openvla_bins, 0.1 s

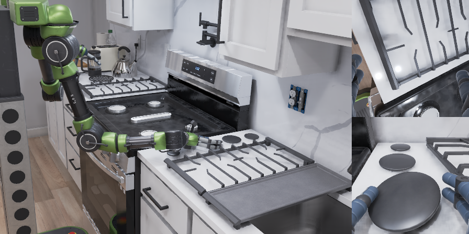R 163 113 1795, 90 14 42, 39 20 -90, 89, tips 0 -54 145, 12 52 147, -12 52 147. L -545 -308 2435, 27 73 62, 94 -33 -2, 126, tips 0 75 145, 12 -74 147, -12 -74 147. Base. Camera 725, 3 -94 -34

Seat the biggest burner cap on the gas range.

128 128 128 128 128 128 180 128 128 128 128 128 128 128 128 128 128 128 128 128 128 128 255 128 128 128 128 128 128 128 128 128 128 128 128
